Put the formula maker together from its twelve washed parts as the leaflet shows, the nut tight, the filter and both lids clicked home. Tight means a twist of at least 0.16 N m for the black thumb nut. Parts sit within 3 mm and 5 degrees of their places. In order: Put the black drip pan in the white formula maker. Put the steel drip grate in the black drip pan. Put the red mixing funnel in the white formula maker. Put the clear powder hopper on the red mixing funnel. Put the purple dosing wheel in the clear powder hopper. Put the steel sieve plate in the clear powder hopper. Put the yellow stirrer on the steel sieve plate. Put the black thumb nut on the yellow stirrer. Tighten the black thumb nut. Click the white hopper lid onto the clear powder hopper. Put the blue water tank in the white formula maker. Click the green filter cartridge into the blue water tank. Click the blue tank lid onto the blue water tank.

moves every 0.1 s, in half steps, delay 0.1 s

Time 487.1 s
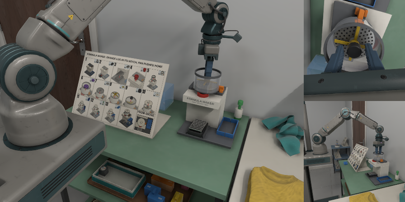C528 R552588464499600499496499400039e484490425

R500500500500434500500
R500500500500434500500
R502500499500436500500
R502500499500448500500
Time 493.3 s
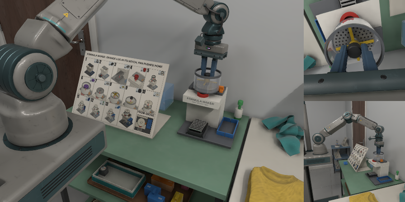C528 R552588464499600500424499565025e475496440

R500500500500538500500
R500500500500512500500
hold
hold
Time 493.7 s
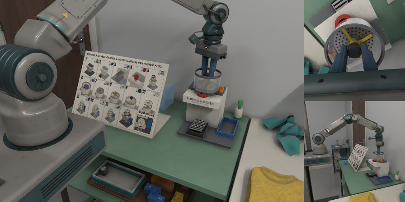C528 R552588464499600501442499582025e473497442

R500500500500500500515
R500500500500500500514
hold
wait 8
R500500500500488500500
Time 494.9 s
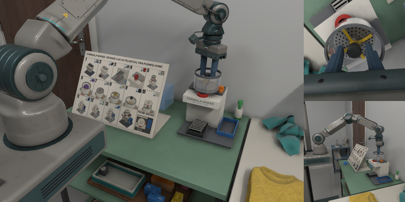C528 R552588464499600501442499582039e473497442

R500500500500464500500
R500500500500444500500
R502498499500436500500
R500498500500434500500
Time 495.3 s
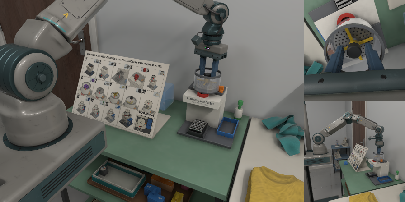C528 R552588464499600500426499567039e474496440

R500500500500434500500
R499500498500434500500
R500500500500436500500
R500500500500436500500
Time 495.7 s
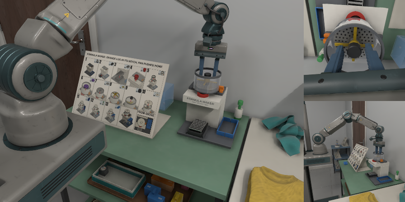C528 R552588464499600500402499520039e477494437

R500500500501434502500
R500498500501434502500
R502498499500436500500
R500500500500436500500
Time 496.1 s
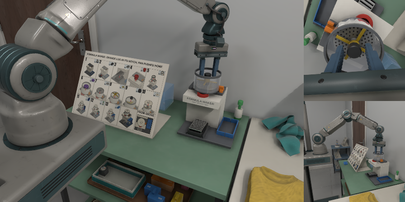C528 R552587464499600500403499474039e479493434

R499502498500436500500
R499500498500434500500
R500500500500434500500
R500498500500436500500
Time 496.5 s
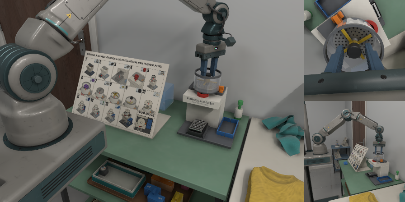C528 R552588464499600499421499438039e480492431

R500500500501436502500
R500500500501436502500
R500500500500434500500
R500500500500434500500
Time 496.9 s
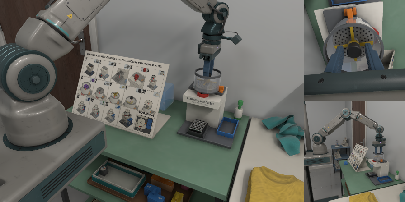C528 R552588464499600499462499407039e482491428

R500500500500434500500
R500500500500436500500
R499500503502436499500
R500498500500436500500
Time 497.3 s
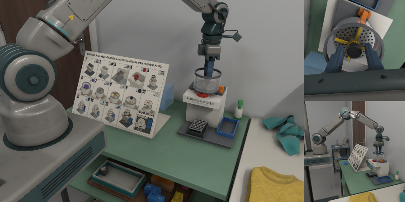C528 R552588464500600499503499400039e484490425

R500498500500434500500
R502500499500434500500
R500500500501448502500
R499500498500472500500
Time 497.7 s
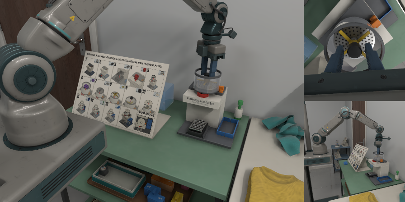C528 R552588464500600499552499415039e486489421

hold
hold
hold
hold
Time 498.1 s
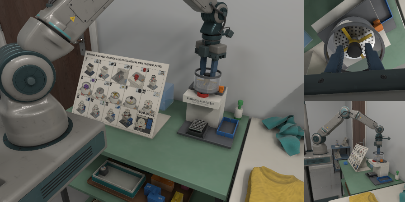C528 R552588464501600499558499418039e486489421

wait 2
R500500500500500500496
hold
R500500500500500500496
hold
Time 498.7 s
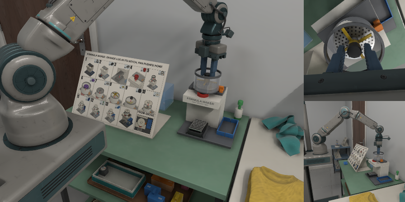C528 R552588464501600499558499418031e486489421

R500500500500500500496
hold
R500500500500500500496
hold
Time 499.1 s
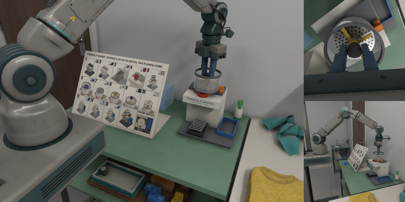C528 R552588464501600499558499418027e486489421

R500500500500500500496
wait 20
R500500500500514500500
R500500500500546500500
R500500500500572500500
